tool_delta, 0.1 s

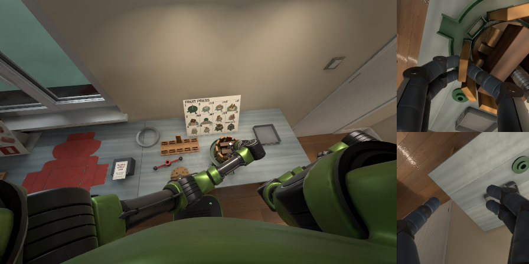R 646 638 211, 7 98 16, -93 0 38, 65, tips 0 -42 145, 12 41 147, -12 40 147. L 229 776 284, 4 100 -7, -42 9 90, 6, tips 0 12 144, 12 -11 146, -12 -11 147. Base. Head -6 59. Camera 950, 0 86 51, 100 0 0

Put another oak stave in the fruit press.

R500500500500500500501t500500501i500500500m500500500 L500501504500500500494t500480490i500515493m500516493 B500500500
